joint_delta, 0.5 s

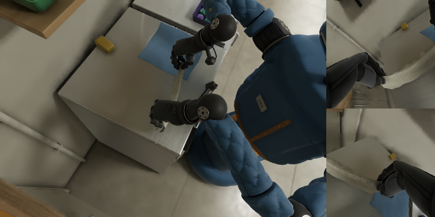R joints 129 57 -93 133 88 -107 111, 433 -262 1013, -11 9 -99, 76 -64 -14, 0, tips 18 43 121, 25 59 125, 6 59 125, -13 52 121. L joints 110 8 -82 86 -106 73 -135, 567 -88 1013, 0 0 -100, -81 59 1, 0, tips 15 -37 124, 24 -53 126, 6 -54 125, -13 -48 121. Torso joints 249. Camera 694 107 1618, -21 -34 -92, -94 32 9

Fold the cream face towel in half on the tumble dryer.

R462528476479437528461500t503524488i498480492m500489495r500501500 L474458484423480458462499t507463482i498523489m500512493r500499500
